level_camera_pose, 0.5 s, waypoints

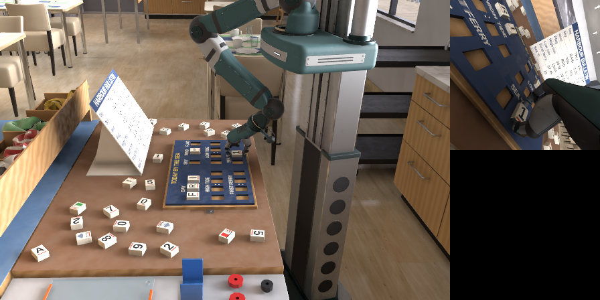R 55 707 1432, -2 92 38, -100 -1 -3, 22, tips 14 22 124, 15 73 125, 6 44 67. Base. Camera 1540, 1 44 90, 100 -2 0
R514677608498592538400499497022t500500500i500500500m500500500 B500500500

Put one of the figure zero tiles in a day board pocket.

R508668612500593537400499502033t501491500i501507500m500500506
